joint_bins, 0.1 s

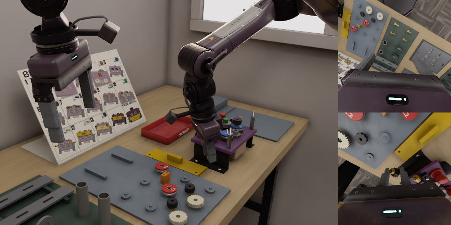R joints 91 15 -121 82 -73 6 -72, 464 -129 68, -12 -21 -97, 76 -65 5, 29. L joints 131 43 -136 90 -71 36 152, 523 286 304, -4 -14 -99, -36 92 -11, 110. Torso joints 852. Base. Camera 85 652 541, 51 -77 -38, -82 -57 3

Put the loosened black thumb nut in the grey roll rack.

124 132 134 124 129 133 147 56 128 128 128 128 128 128 128 255 129 128 128 128
